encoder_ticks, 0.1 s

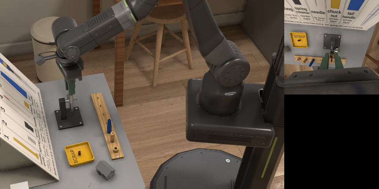R joints -21 37 80 0 63 -10, 568 122 939, 0 0 -100, 51 -86 0, 16. Torso joints 419. Camera 308 1238 1991, 2 -73 -69, -100 -7 5
1813,2471,2957,2049,2764,1931,16,419

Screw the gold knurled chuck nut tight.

1813,2471,2957,2048,2766,1613,16,419
